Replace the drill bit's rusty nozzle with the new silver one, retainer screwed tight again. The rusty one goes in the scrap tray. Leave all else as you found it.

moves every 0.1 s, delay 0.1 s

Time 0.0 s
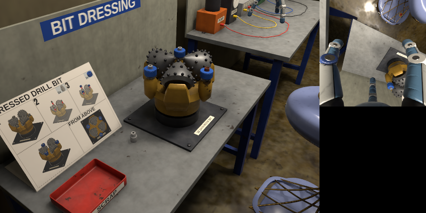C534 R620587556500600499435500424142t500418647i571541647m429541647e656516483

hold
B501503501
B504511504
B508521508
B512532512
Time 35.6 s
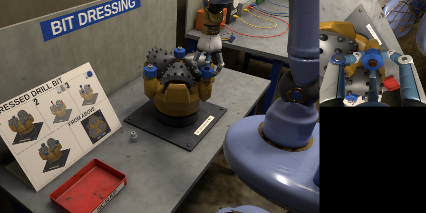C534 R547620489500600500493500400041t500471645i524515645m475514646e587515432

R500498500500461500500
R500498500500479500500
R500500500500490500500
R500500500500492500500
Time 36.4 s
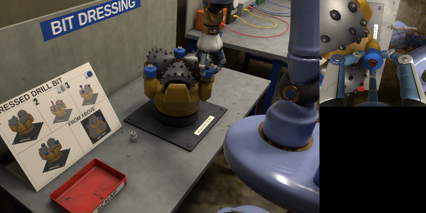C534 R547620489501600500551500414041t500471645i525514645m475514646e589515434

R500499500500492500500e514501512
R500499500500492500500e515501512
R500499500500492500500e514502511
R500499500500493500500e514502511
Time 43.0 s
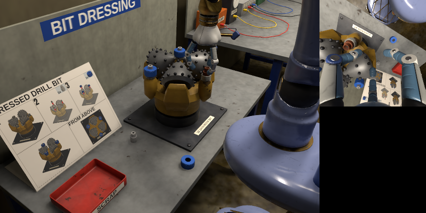C534 R542606473500600499434499425057t500463646i531519646m468518646e589514412

R515509542500528499500
R509518529501520499500
R504525516501514500500
R501526505e511505527
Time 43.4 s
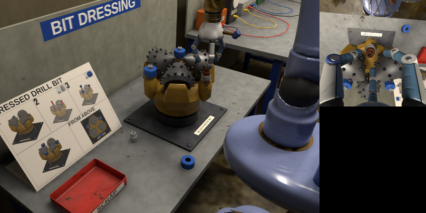C534 R547611488500600499412499453057t500463646i531519646m468518646e597514432

R500522502501502500500
R500512501
hold
R500501499
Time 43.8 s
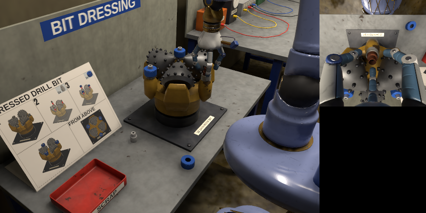C534 R547618489500600499410500457057t500463646i531519646m468518646e600516441

hold
R500500500t500502500i499499500m502499500
R500499501t500504500i497498500m504498500
R500499502500499500500
Rt500504500i497498500m504498500
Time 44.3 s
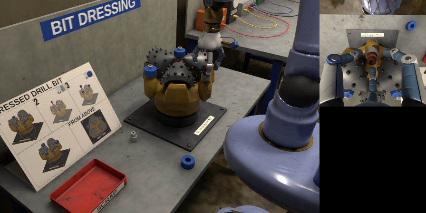C534 R547618489500600499410500457054t500465646i531518646m470518646e600516441

R500500501t500503500i497498500m504498500
Rt500503500i497498500m504498500
Rt500503500i497498500m504498500
Rt500503500i497498500m504497500
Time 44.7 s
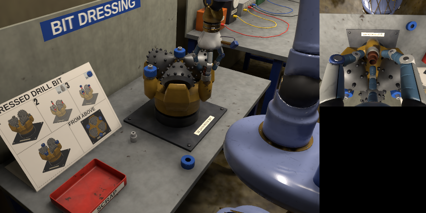C534 R547618489500600499410500456045t500469646i527516646m474515646e600516442

Rt500503500i497498500m504497500
Rt500503500i497498500m504497500
Rt500503500i497498500m504498500
Rt500503500i497498500m504498500
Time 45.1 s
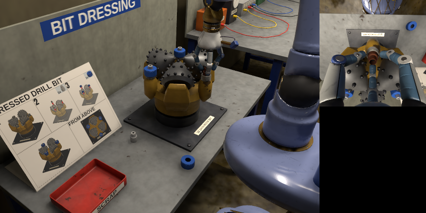C534 R547618489500600499410500456036t500473646i523514646m479512646e600516442

Rt500503501i497498501m504498500
Rt500503501i497498501m504498500
Rt500504500i496498500m504498500
Rt500505500i495497500m504498500
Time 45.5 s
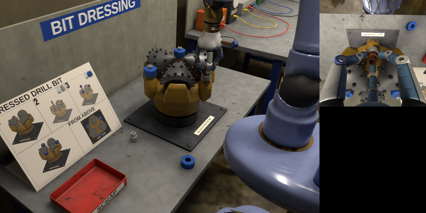C534 R547618489500600499410500456028t500477647i520512647m483510646e600516442

Rt500505500i495497500m504497500
Rt500505500i495497500m505497500
Rt500505500i495497500m505497500
Rt500505500i495497499m506496499
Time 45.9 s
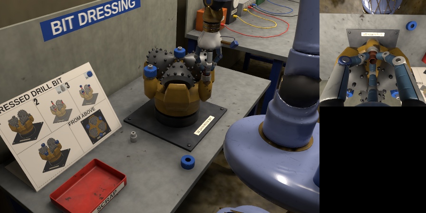C534 R547618489500600500410500456018t500483647i515509647m486508647e600516442

Rt500500499i498499499m507496499
Rt500502499i496498498m505497498
Rt500506497i492496496m509495495
Rt500510496i488494494m512493493
Rt500510496i486492493m513493493
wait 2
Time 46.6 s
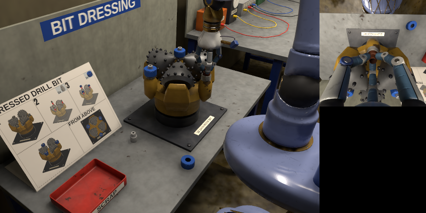C534 R547618489500600500410500456014t500485647i514508647m487507648e600516442

R501492500
R501484500
R501479500
R500480501
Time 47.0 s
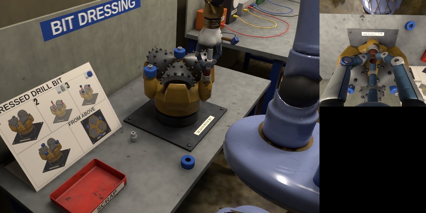C534 R547614489500600500410500456014t500485647i514508647m487507648e600516439

R500487501
R500494500
hold
hold
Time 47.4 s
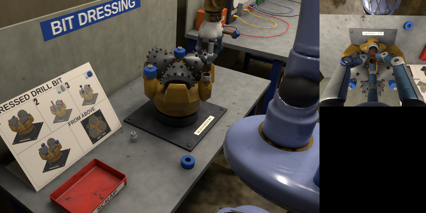C534 R547609489500600500410500456014t500485647i514508647m487507648e598515435

R496490497
R491481492
R480477482
R470479473
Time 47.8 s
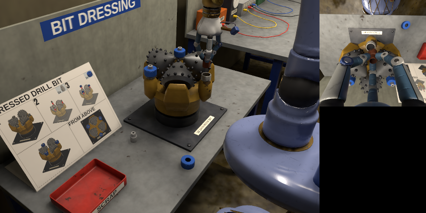C534 R545604487500600500410500456014t500485647i514508647m487507648e597514432

R463486467
R460494465
R460501465e502504527
R460506465e498506534
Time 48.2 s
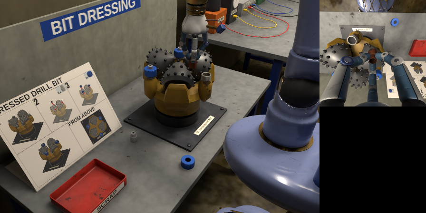C534 R529600473501600500410501456014t500485647i514508647m487507648e594514430

R460511464e489508535
R459514463e480511533
R460518464e473513529
R460520465499499501500e467515525
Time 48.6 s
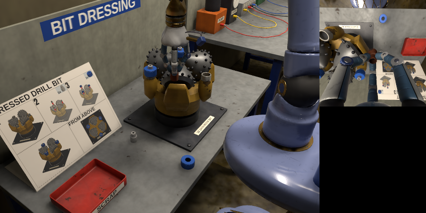C534 R513605458501600500410501456014t500485647i514507647m487507648e590517444

R461521466499492501500e463517522
R461522468500484501500e460520520
R462523469500476501500
R463523469500470501500
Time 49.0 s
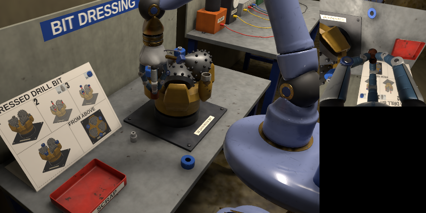C534 R496614444501600500418501443014t500485647i514507647m487507648e574525454

R463523467499465501500
R463524465499462501500
R463525466500461501500
R463524468500461502500
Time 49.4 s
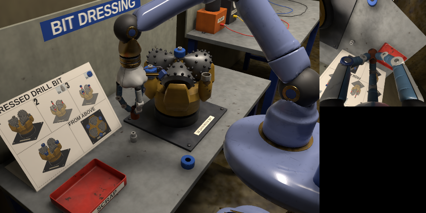C534 R481624430502600499456500410014t500485647i514507647m487507648e555537457

R463525469500460502500
R465527471499461501500e462539490
R466528471500462501500e463541485
R465529471500464501500
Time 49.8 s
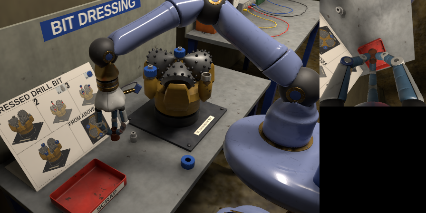C534 R466635417502600499510499401014t500485647i514507647m487508648e537552453

R466530471500467501500
R467532471500471501500
R472534475500482502500
R479536481500492502500
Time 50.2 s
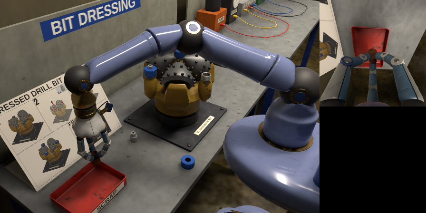C534 R452649404502600500551499414014t500485647i514507647m487508648e524570442

R487534491500497502500
R493527497m513491493
R497515501
R499505501
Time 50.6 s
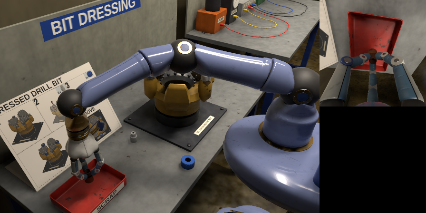C534 R447662400501600500555499416014t500485647i514507647m487507648e519581434

hold
hold
hold
hold
R500510500
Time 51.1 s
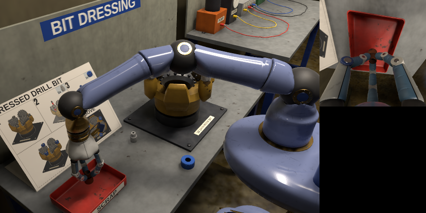C534 R447662400500600500555500416014t500485647i514507647m487507648e519582434

R500521500
R500526500
R500524500i486494492m513492492e498517501
R500520500e498515500
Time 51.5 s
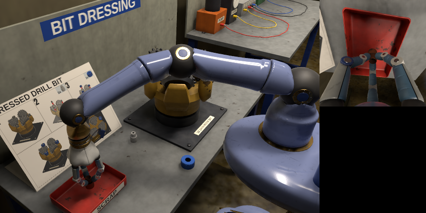C534 R446669400501600500555500416014t500485647i514507647m487507648e518585433

R500514500
R500507499
R500501500
hold
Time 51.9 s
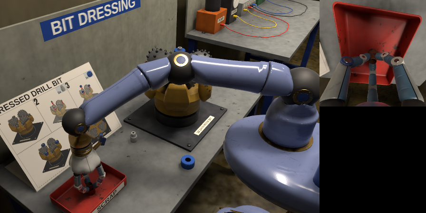C534 R446676400500600500555500416014t500485647i513508647m487507648e517590433

hold
Rt500505498i493496497m507496497
R500501500500501500500t500499500i499500500m501500500
R500500500500502500500i501501500m499500500
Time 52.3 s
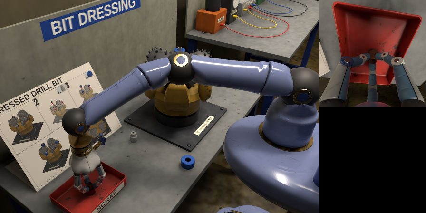C534 R446676400500600500555500416014t500485647i513508647m487507648e517590433

R500498500t500499500i502501500m498501500
R500487500500500500500t500499500i502501500m498501500
R501474500t500498500i502502500m497502500
R503465504500507500500t500492499i506504499m493505499
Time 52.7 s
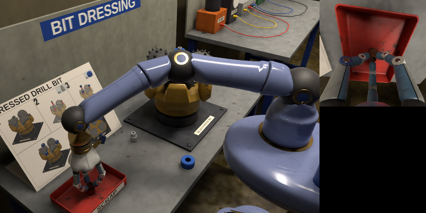C534 R446672400500600500554500416019t500483647i516509647m485508648e517589433

R504463510500516500500t500488499i510506499m490506499
R508461521500525499500
R513461531500532499500t500495500i505503500e516468527
R518465539500537499500e519468532
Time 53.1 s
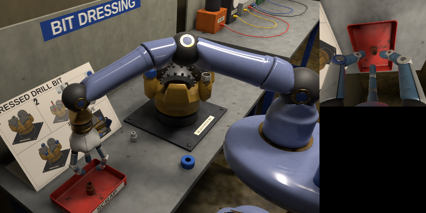C534 R449657406500600500530500405040t500471646i524514646m476514647e520577438

R520472543500541499500
R521481545499543499500
R521490547499543500500
R522497548500543499500
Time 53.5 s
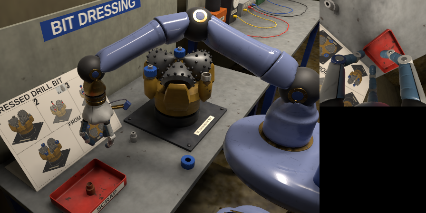C534 R457646424500600499471499404042t500471647i525514647m475514647e529564451

R522503548500544499500
R522508548500544499500e521489522
R522512549500542499500
R521516549500540499500
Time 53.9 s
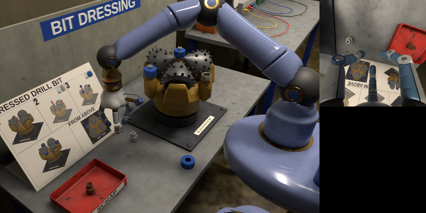C534 R467648444500600500420500439042t500471647i525514647m475514647e539556460

R521519547500539500500
R519522540500533500500
R515524532500527500500
R509524520500520500500
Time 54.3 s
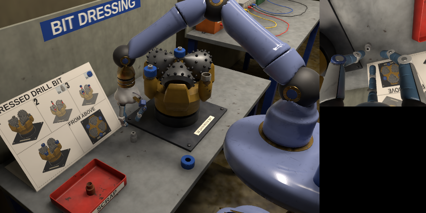C534 R475657462500600499401500488042t500471647i525514647m475514647e545554467

R505521509500513500500
R502512502500507500500
R500504500
hold
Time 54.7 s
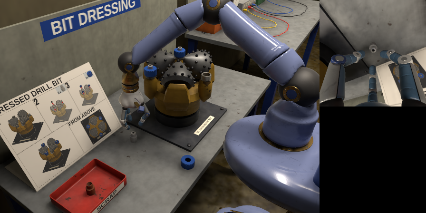C534 R477664465499600499400500505042t500471647i525514647m475514647e544557468

hold
hold
R500510498
R500520497
R500525497e492515503
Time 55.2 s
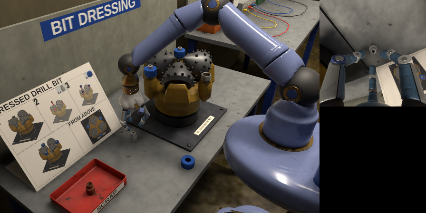C534 R477667465500600499400500505042t500471647i525514647m475514647e544558468

R500523498e493515503
R500519499e495512502
R500513500
R501506500
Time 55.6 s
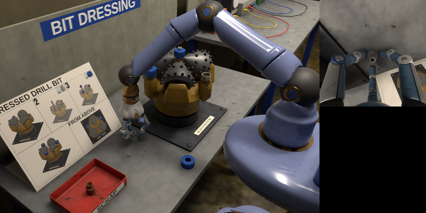C534 R477676464500600499400500505042t500471647i525514647m475514647e541564469

hold
R500500500
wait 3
R499500500500499500500t500505500i496497500m505497500
R498500501
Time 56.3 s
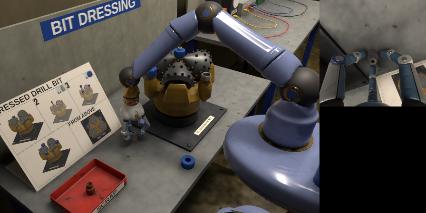C534 R477677464499600499400499505042t500471647i525514647m475514647e541565469

R499500501500499500500t500505500i496497500m505497500
Rt500505500i496498500m505497500
Rt500505500i496498500m505497500
R500499500t500505500i496498500m505497500
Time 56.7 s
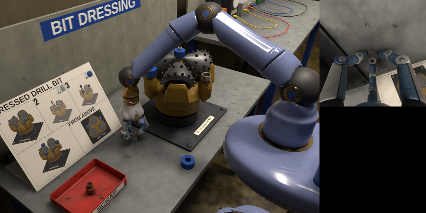C534 R476677465500600499400500503030t500477647i520511647m480511647e540565469

Rt500505500i496498500m505497500
Rt500505500i496498500m505497500
R500500500t500505500i496498500m505497499
Rt500499500i495497500m506497500
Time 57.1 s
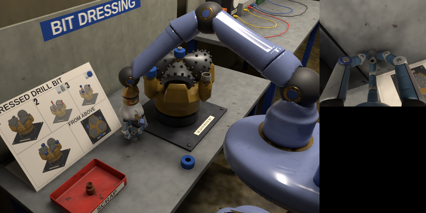C534 R476677465500600499400500504019t500483647i516509647m486508647e540565469

Rt500501499i499499499m502499499
Rt500505498i495497497m506497497
Rt500510496i491495495m510495494
Rt500510496i489494494m512493493
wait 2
